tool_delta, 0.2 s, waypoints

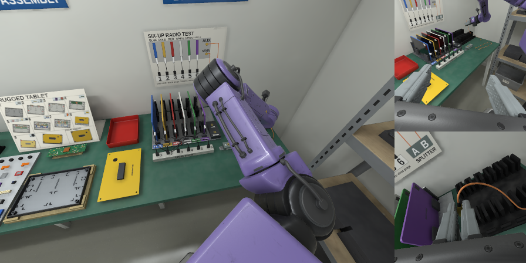R 232 514 653, -19 46 87, 95 30 5, 11. L -384 346 21, 62 29 73, 72 18 -67, 94. Base. Head -42 47. Camera 1533, 0 73 68, 100 0 0

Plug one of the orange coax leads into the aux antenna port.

R460469540508499484489 L500500500 B500500500
